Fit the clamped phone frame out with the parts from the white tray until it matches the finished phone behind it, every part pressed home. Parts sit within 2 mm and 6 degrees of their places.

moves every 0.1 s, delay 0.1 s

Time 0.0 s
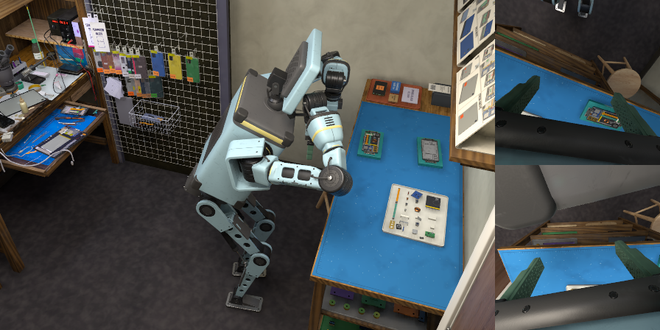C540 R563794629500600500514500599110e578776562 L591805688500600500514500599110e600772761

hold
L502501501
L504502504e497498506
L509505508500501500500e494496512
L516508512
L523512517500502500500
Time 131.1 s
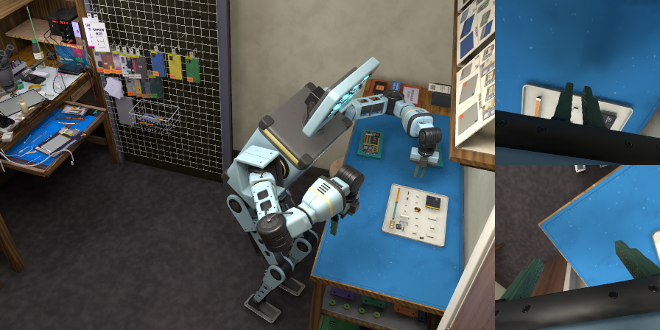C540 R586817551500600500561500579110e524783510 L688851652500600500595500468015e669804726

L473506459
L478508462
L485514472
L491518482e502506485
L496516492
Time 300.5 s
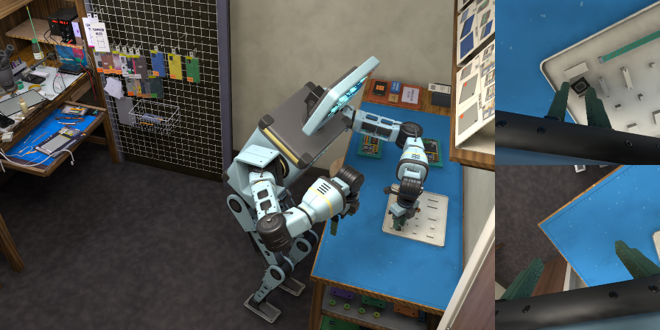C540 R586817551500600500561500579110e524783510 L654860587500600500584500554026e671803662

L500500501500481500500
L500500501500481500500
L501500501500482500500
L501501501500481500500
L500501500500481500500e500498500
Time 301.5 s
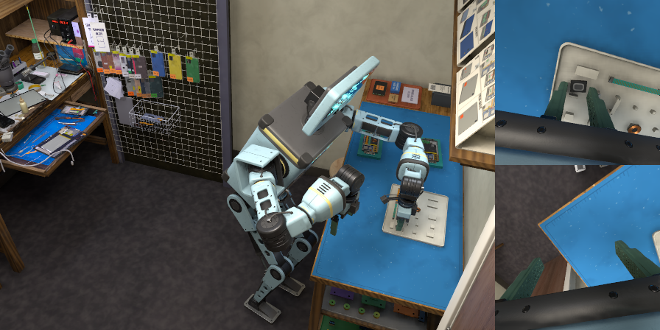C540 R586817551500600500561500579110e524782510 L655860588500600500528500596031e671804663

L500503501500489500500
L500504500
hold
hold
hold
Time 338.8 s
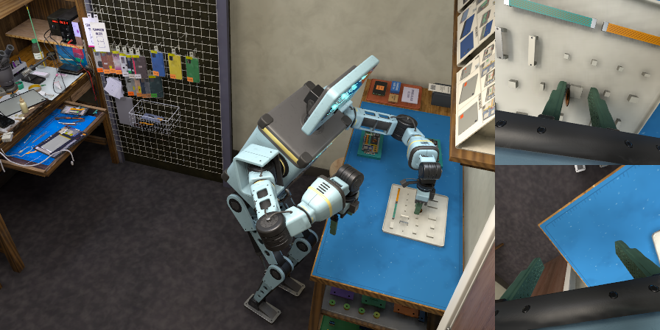C540 R586817551500600500561500579110e524782510 L681864614500600500535500594034e675813691

hold
L497508495
L497506495
L497506495
hold
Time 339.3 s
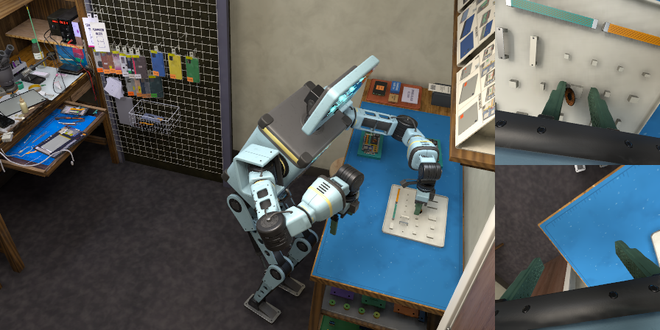C540 R586817551500600500561500579110e524782510 L680864613500600500535500594035e675813690

hold
hold
L500504501
L500502501
L500501501
L500499501
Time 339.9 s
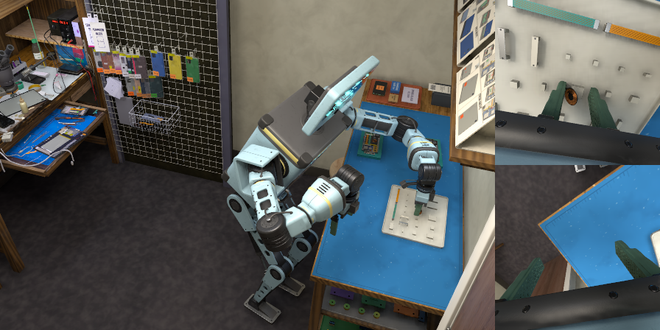C540 R586817551500600500561500579110e524782510 L680864613500600500535500594035e675813689

L500498501
L500497501
hold
hold
hold
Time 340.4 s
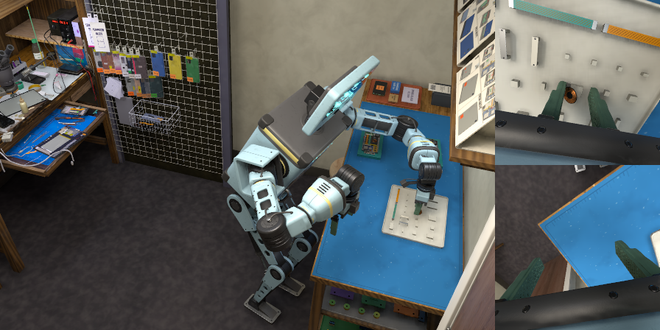C540 R586817551500600500561500579110e524782510 L680863613499600500535500594035e675813690

L500499500
L500498500
L500497500
L500498499
L500498500
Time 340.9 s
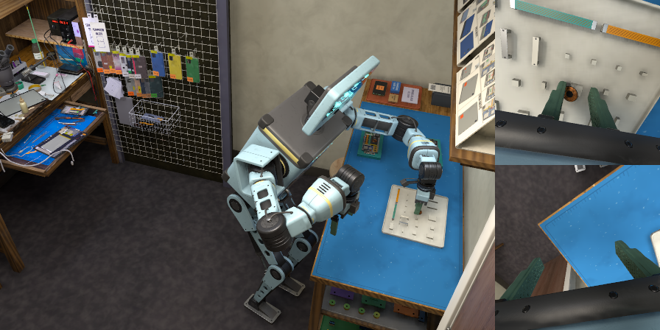C540 R586817551500600500561500579110e524782510 L680862613499600500535500594035e675813690

L500498500500500500503
L501498498
L502500495
L502500493
L502501493
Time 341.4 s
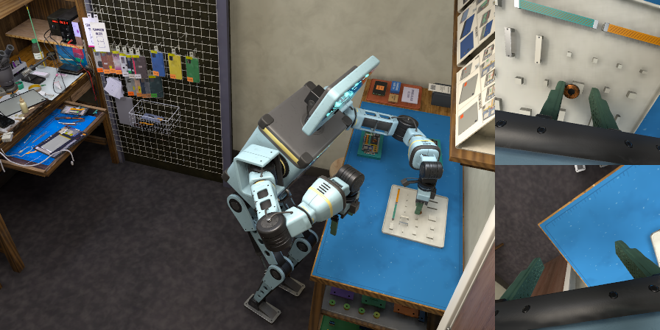C540 R586817551500600500561500579110e524782510 L680861612499600500535500594038e675812688

hold
L501500499
hold
hold
L500501500
L500502500
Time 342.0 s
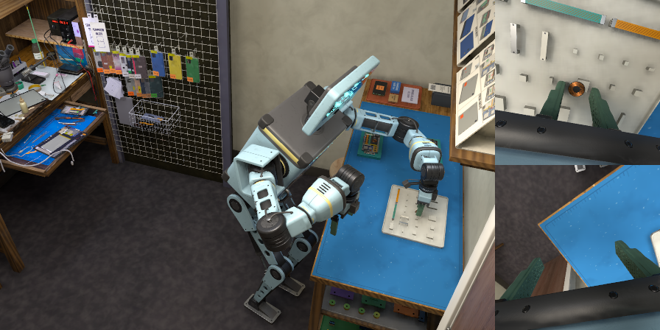C540 R586817551500600500561500579110e524782510 L681861610499600500535500594038e675812687

L500503500
L500503500
L500502501
L501501502
L502500503
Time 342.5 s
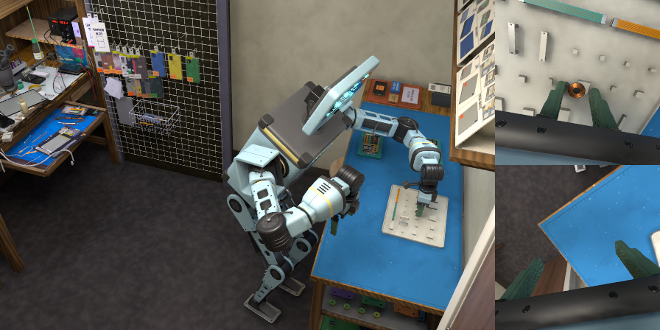C540 R586817551500600500561500579110e524782510 L681863610499600500535500594038e675813687

L502500503
hold
hold
hold
L500500500500500500497
